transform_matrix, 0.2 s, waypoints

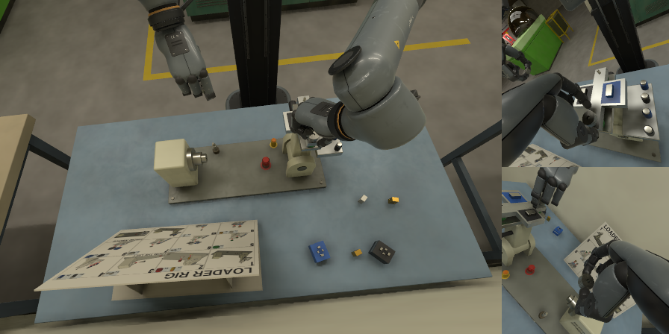R 496 -171 320, 0 0 -100, 97 26 0, 10, tips 17 28 108, 25 63 109, 6 45 64, -14 43 56. L 613 61 277, 0 0 -100, 82 57 0, 21, tips 17 -20 124, 26 -71 125, 6 -44 73, -13 -40 66. Base. Camera 881 -76 752, -40 -1 -92, 10 99 -5
right matrix: -0.257 0.966 0.003 0.496 0.966 0.257 0.000 -0.171 -0.001 0.003 -1.000 0.320; gripper: 0.010; thumb: 0.017 0.028 0.108; index: 0.025 0.063 0.109; middle: 0.006 0.045 0.064; ring: -0.014 0.043 0.056
left matrix: -0.568 0.823 0.004 0.613 0.823 0.568 0.001 0.061 -0.001 0.004 -1.000 0.277; gripper: 0.021; thumb: 0.017 -0.020 0.124; index: 0.026 -0.071 0.125; middle: 0.006 -0.044 0.073; ring: -0.013 -0.040 0.066
base: 0.000 0.000 0.000

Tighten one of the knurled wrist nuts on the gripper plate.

right matrix: -0.252 0.968 0.005 0.496 0.968 0.252 -0.006 -0.171 -0.007 0.003 -1.000 0.320; gripper: 0.000; thumb: 0.018 0.032 0.106; index: 0.025 0.057 0.106; ring: -0.013 0.043 0.056
left matrix: -0.651 0.759 0.003 0.613 0.759 0.651 0.002 0.061 -0.001 0.004 -1.000 0.278; middle: 0.006 -0.044 0.075
